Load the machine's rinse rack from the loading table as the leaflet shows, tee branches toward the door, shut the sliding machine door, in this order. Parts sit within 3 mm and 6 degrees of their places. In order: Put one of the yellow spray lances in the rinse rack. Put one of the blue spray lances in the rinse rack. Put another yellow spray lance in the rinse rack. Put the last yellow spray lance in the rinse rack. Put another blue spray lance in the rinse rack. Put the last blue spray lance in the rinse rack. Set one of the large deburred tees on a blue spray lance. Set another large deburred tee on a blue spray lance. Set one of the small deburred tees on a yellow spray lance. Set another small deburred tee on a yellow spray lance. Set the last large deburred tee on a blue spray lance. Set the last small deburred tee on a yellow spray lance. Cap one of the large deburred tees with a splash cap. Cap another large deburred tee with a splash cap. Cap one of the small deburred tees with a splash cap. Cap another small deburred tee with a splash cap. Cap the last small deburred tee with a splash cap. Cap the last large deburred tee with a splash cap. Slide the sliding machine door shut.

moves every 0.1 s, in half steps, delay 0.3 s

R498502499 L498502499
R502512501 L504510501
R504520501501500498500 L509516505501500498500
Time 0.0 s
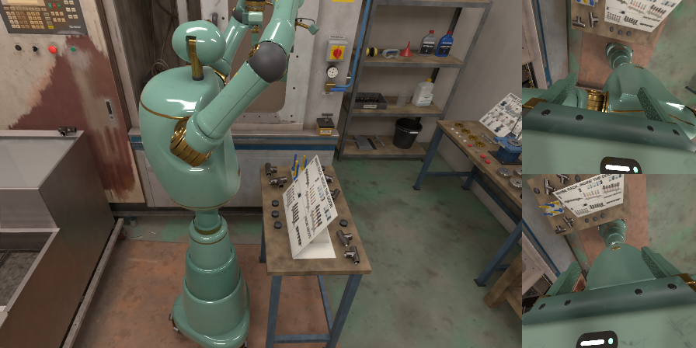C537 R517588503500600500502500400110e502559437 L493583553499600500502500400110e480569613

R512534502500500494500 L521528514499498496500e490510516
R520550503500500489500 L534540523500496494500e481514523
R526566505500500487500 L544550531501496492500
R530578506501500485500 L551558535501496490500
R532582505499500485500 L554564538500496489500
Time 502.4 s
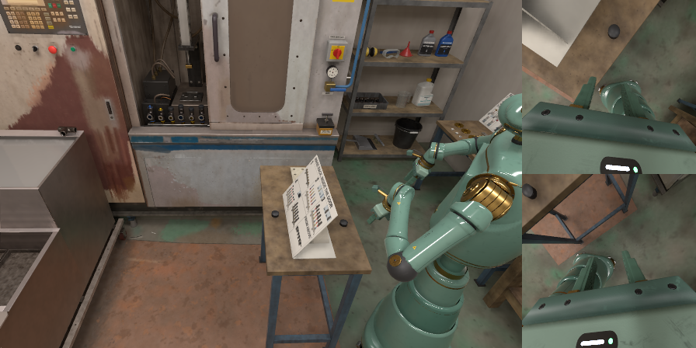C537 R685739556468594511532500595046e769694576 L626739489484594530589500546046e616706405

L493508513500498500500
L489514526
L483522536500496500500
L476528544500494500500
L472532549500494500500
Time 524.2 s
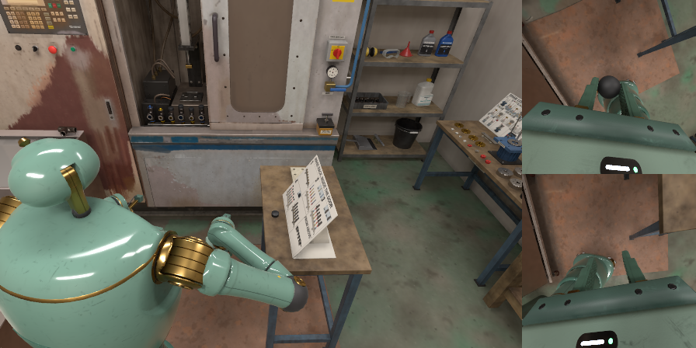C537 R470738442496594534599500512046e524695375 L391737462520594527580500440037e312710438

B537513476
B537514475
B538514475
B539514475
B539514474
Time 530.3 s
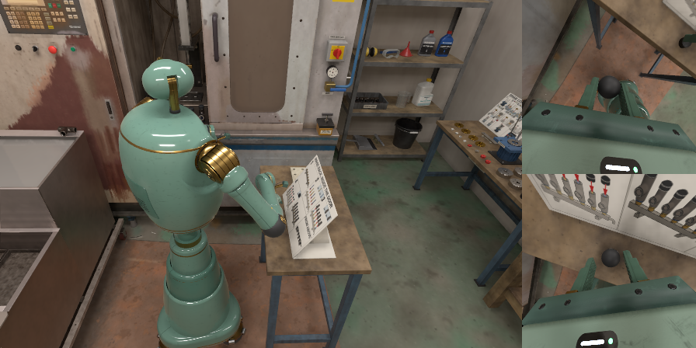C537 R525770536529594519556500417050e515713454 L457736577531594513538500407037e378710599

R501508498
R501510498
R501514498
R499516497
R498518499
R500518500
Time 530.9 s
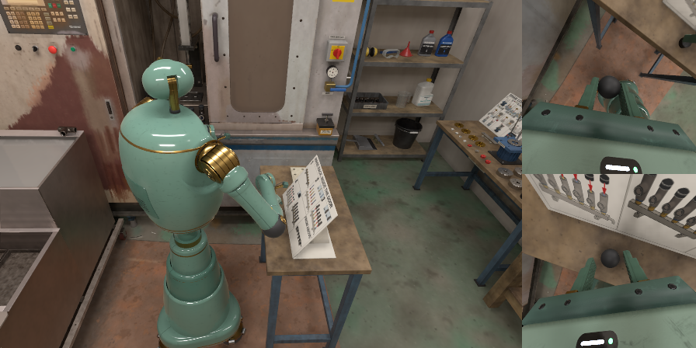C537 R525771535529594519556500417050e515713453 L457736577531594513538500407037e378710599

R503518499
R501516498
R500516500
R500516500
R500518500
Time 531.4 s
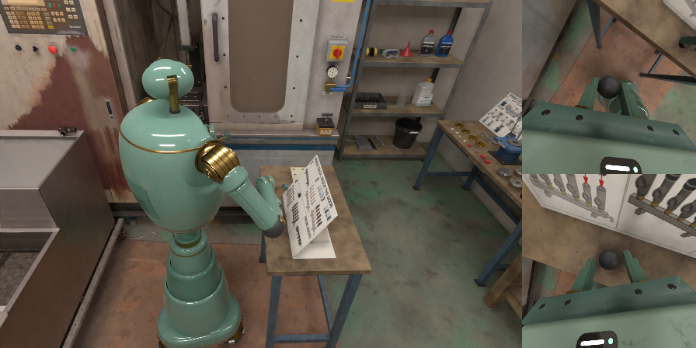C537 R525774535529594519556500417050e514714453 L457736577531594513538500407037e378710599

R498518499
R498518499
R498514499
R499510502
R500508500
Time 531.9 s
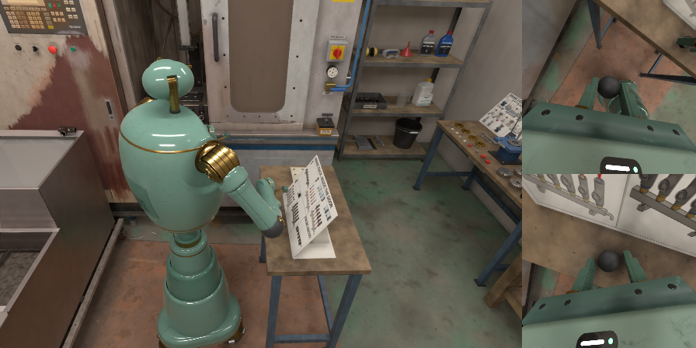C537 R525778535529594519556500417050e514714454 L457736577531594513538500407037e378710599

hold
hold
R500506500501500498460
R500506500500500500460
R498506499500500500490
R500506500500500500490
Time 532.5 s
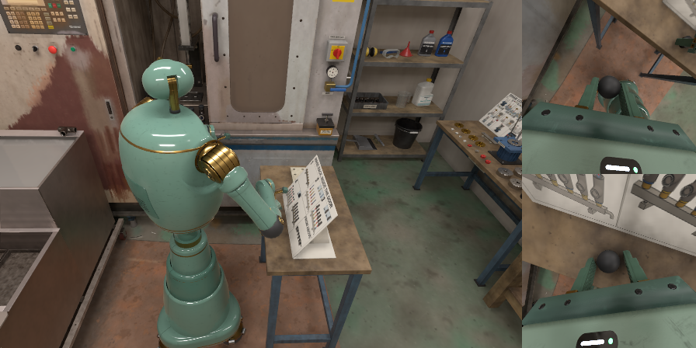C537 R525779535529594519556500417050e513715454 L457736577531594513538500407037e378710599

R500506500500500500490
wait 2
R500502500
R500496500
R501488498
R501482498
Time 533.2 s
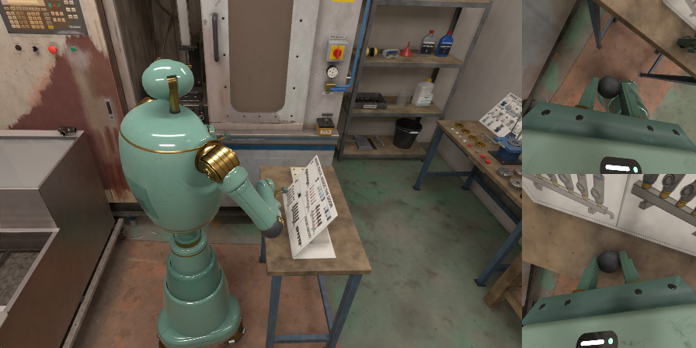C537 R525779535529594519556500417037e513715454 L457736577531594513538500407037e378710599

R501480498e511492500
R500480500
R500486500
R502494501
hold
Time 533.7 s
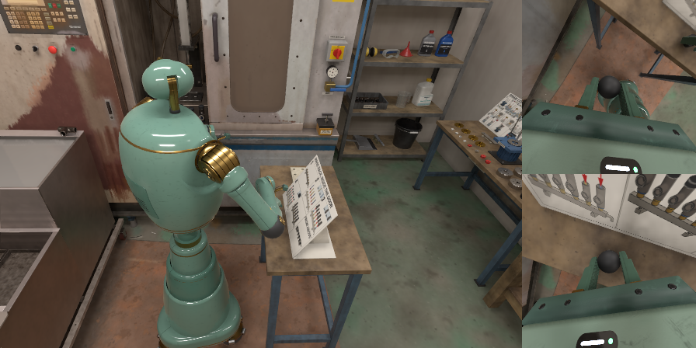C537 R525774535529594519556500417037e514714453 L457736577531594513538500407037e378710599

hold
hold
R496496499
R492486497
R491474497
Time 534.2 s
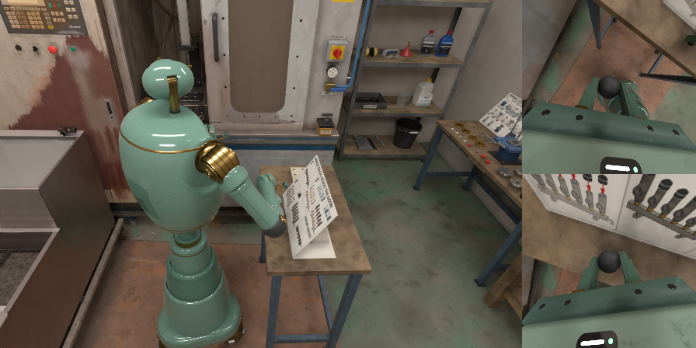C537 R526771535529594519556500417037e515713453 L457736577531594513538500407037e378710599

R487462495
R484452492500496500500
R481450489500492500500
R479454486498484499500
R475460487498478499500
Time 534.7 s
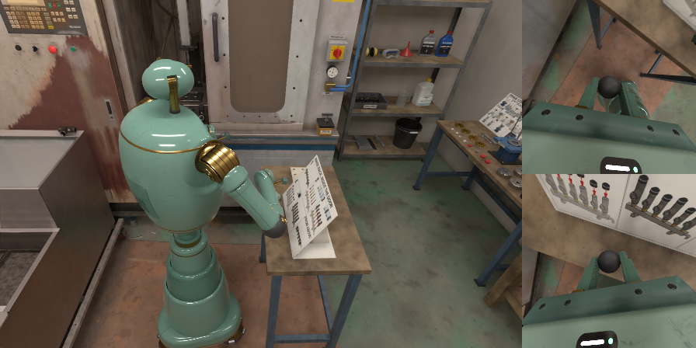C537 R523765535529594519556500417037e516712452 L457736577531594513538500407037e378710599

R474464489500476500500
R475468487500472500500
R474468489499470502500
R474468489499472502500
R476468489498472499500
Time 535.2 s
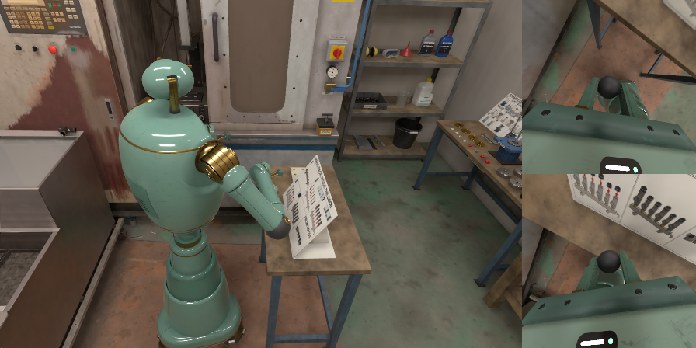C537 R518751531526594524568500427037e519710448 L457736577531594513538500407037e378710599

R476468489498472499500
R476472489500474500500
R478478490500478500500
R485486495500484500500
R491494497499490502500
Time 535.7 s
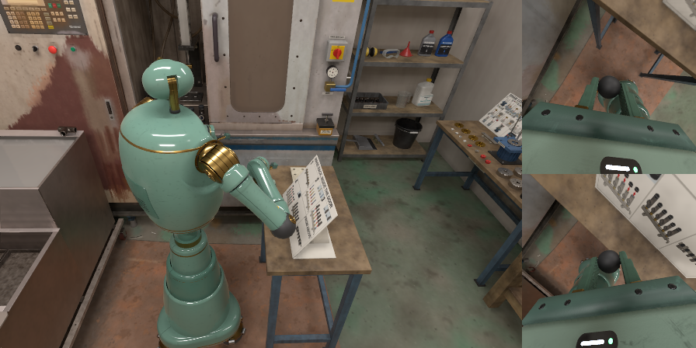C537 R510740528518594530586499450037e523705445 L457736577531594513538500407037e378710599

R496500499
hold
hold
hold
B501501501
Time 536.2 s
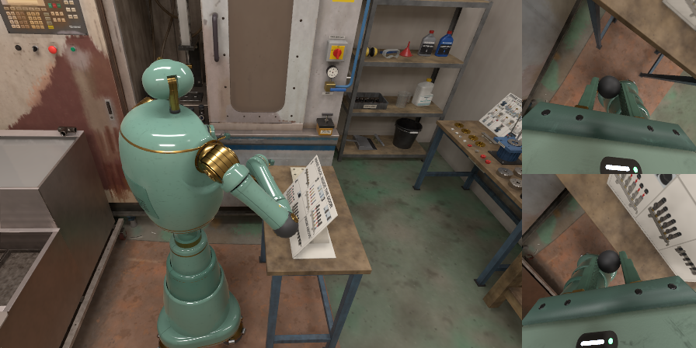C537 R507736527514594531591500459037e525702444 L457736577531594513538500407037e378710599

B503505506
B507511512
B510517519
B513523525
B516529531
B520534537
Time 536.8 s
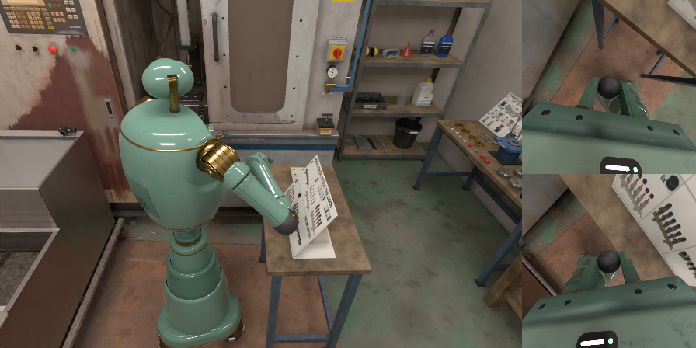C537 R506736532513594532592500461037e525702449 L455736581531594514540500408037e376710601

R497504501 B522539542
B524543546
B526547551
B528551555
B529553557
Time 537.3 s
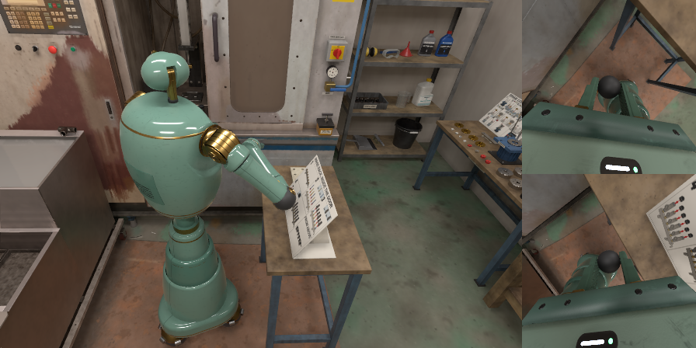C537 R495736563509594533597500474037e526702480 L438736604529594518552500414037e359710613

B530555559
B531557561
B531558562
B531558562
B531557561
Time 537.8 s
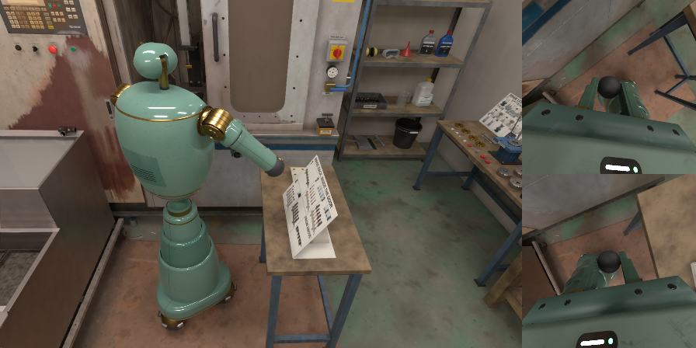C537 R471736608502594534600500495037e518702531 L406736636525594523568500427037e328710627

B531556560
B529553557
B528551555
B526548551
B525545548
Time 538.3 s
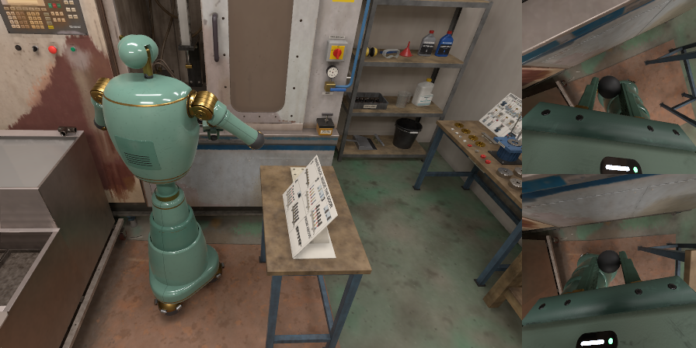C537 R433736649494594534598500517037e497702585 L364736662519594528583500444037e290710636

B522539543
B520535538
B517530532
B514524526
B511518520
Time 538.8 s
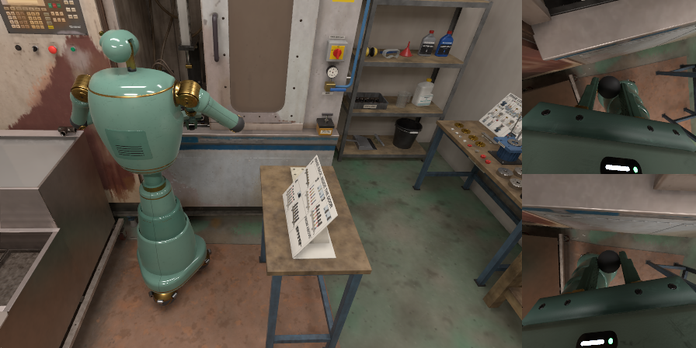C537 R398736675489594532594500535037e471702625 L328736675514594531592500460037e258710636

B508512514
B504506507
hold
hold
hold
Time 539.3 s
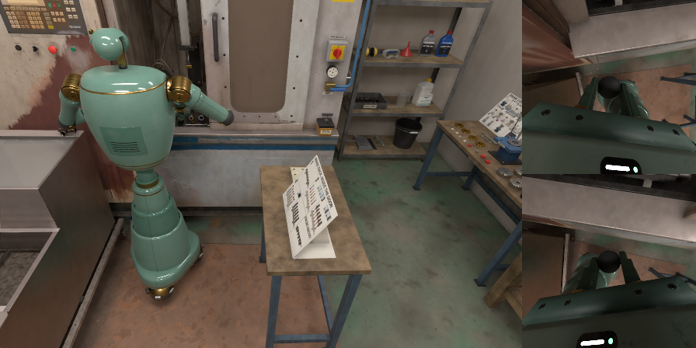C537 R382736684486594531591500542037e456702643 L311736679511594532595500468037e243710634

hold
R500502500 L499502502
L503500503500496500500
L510500508500492500500
L519498519500486500500
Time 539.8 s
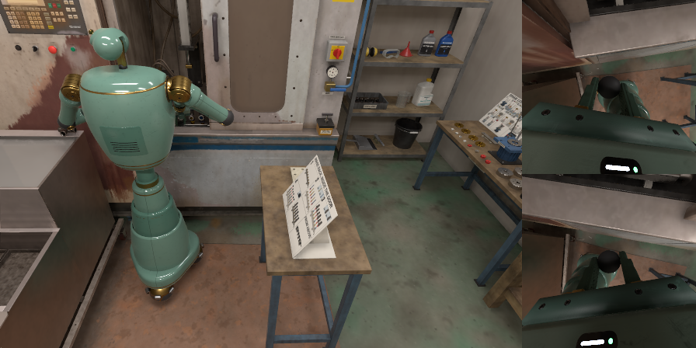C537 R382736684486594531591500542037e456702643 L311736679511594532595500468037e243710634

L525494530500478500500
L533488537500472500500
L538484541502468501500
L541482545502468501500
L541484545500468500500e547468570
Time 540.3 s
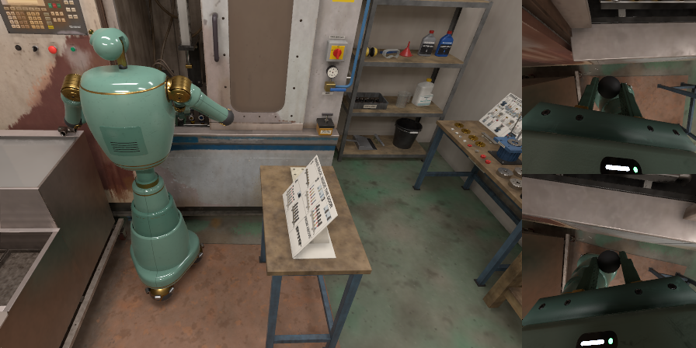C537 R382736684486594531591500542037e456702643 L316734684507594533598500481037e249711640

L540486544501468498500e531446579
L536486547501468498500e527438578
L534490548501474498500e533446563
L532492552500480500500
L532494558501486498500
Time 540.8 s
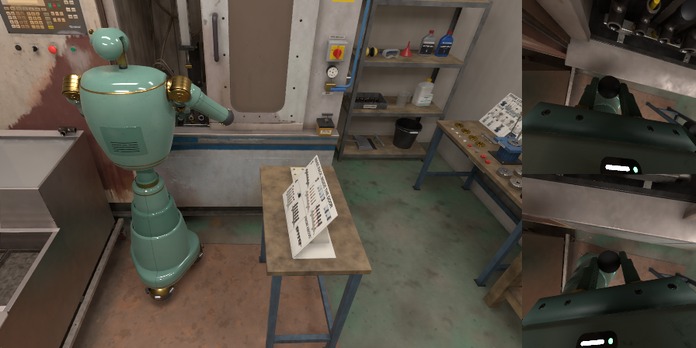C537 R382736684486594531591500542037e456702643 L327729697496594534599500511037e262705657

L530494564501490498500
L526500563
L523504555
L516506538
L509506522
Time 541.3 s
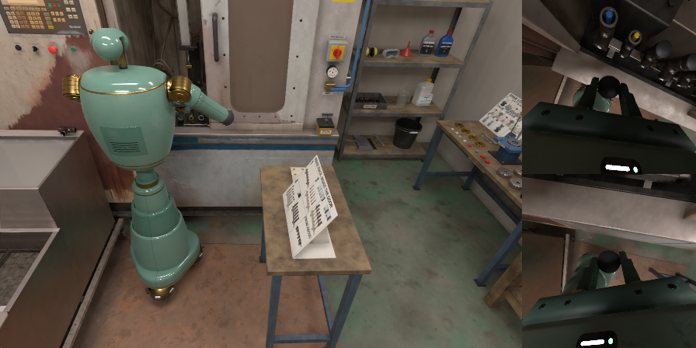C537 R382736684486594531591500542037e456702643 L335725713491594532596501526037e274695669

L505506510
hold
hold
hold
hold
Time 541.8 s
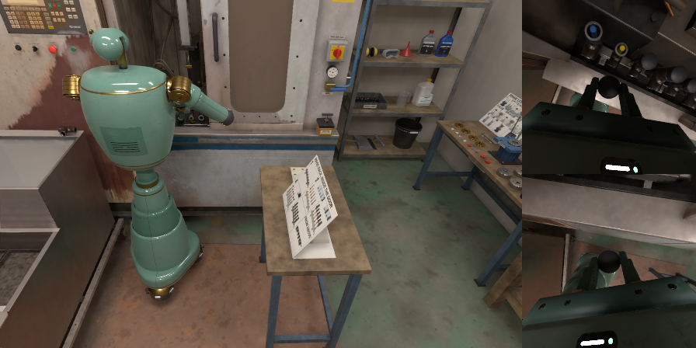C537 R382736684486594531591500542037e456702643 L339726720491594533597500526037e280694671

L498506499
L498508499
L498510499
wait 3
Le510512491
Le523532478
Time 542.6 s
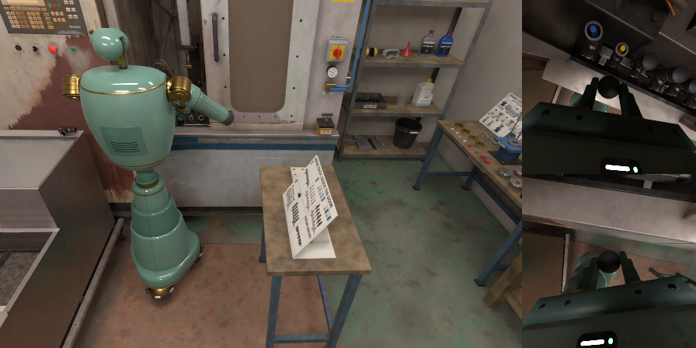C537 R382736684486594531591500542037e456702643 L338726720491594533597500526037e280694671

L501506498e534544470
Le540546465
Le543538464
hold
hold
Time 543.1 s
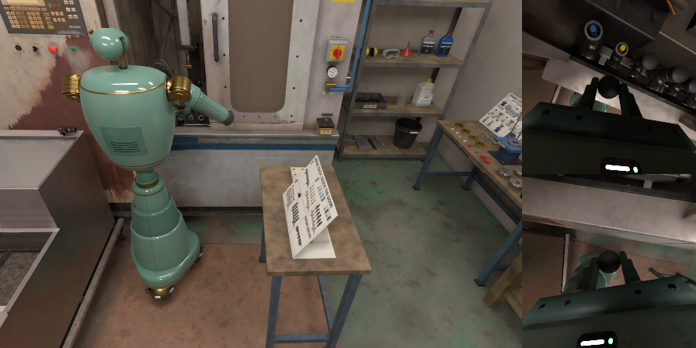C537 R382736684486594531591500542037e456702643 L338726720492594533597500526037e284700667

R498506499
hold
hold
L499504504
L499504510
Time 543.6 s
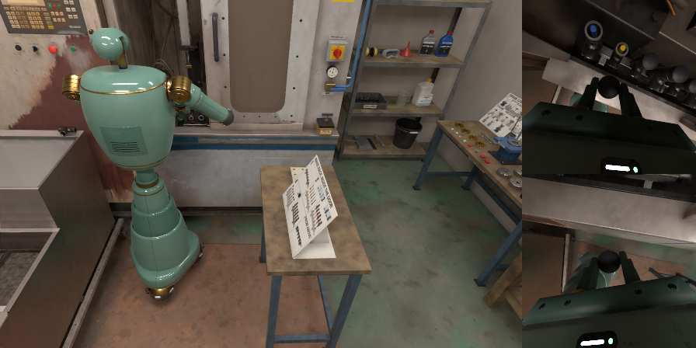C537 R382736684486594531591500542037e456702643 L338726720491594533597500526037e289705663

L498506523
L501506534
L501506545502500501500
L500508549
L500510549
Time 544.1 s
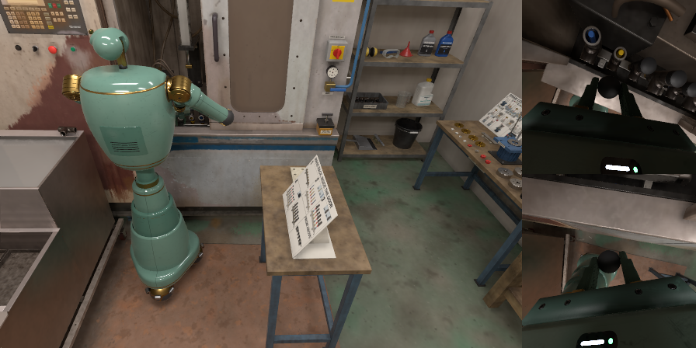C537 R382736684486594531591500542037e456702643 L338726723491594533597500526037e289703664

L498510548
L498516542
L497524533
L499530521
L500532513
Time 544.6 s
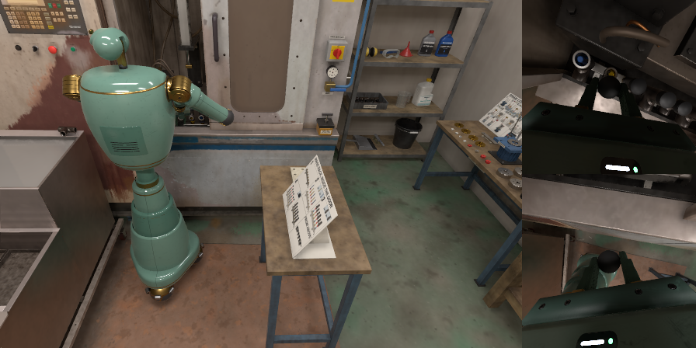C537 R382736684486594531591500542037e456702643 L338728737490594533596501526037e291696670

L501528504
L502520501
hold
L501508498
hold
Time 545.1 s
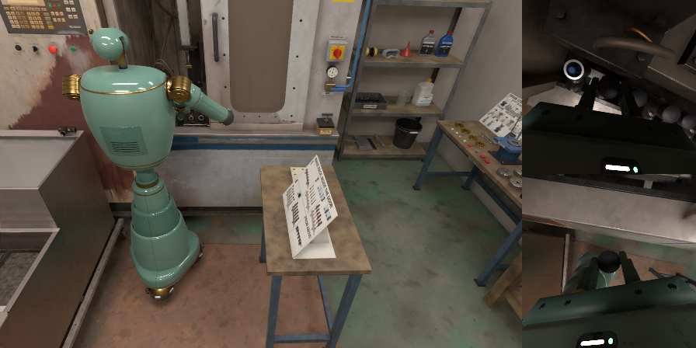C537 R382736684486594531591500542037e456702643 L337734741491594533597500526037e292694671

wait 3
L498506499
L498508499
L500512500
L500512500
L500512500
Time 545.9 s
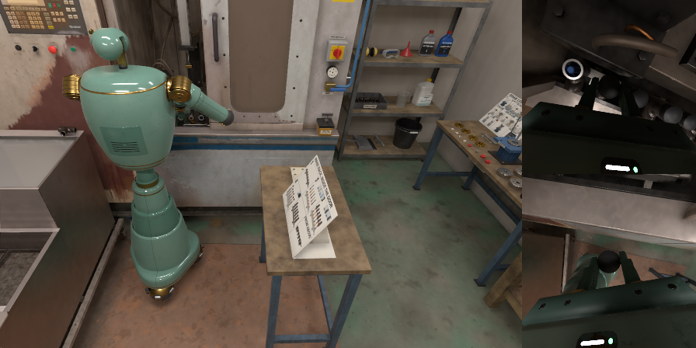C537 R382736684486594531591500542037e456702643 L337735741491594534597500526037e292694671

L498514499
L499514497
L499514497
L501512498
L500512500
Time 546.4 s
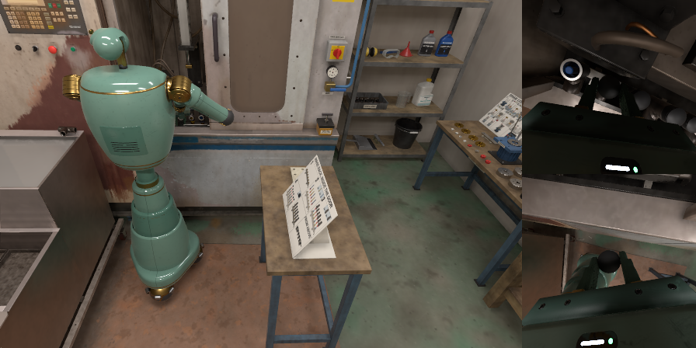C537 R382736684486594531591500542037e456702643 L337737741491594534597500526037e293694670

L500514500
L498514499
L500512500
L500512500
L500512500
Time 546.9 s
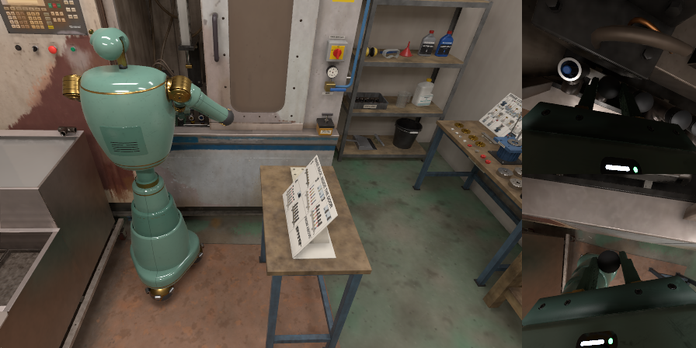C537 R382736684486594531591500542037e456702643 L337739741491594533597500526037e293695670

hold
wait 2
L499512497
hold
L498512499
hold
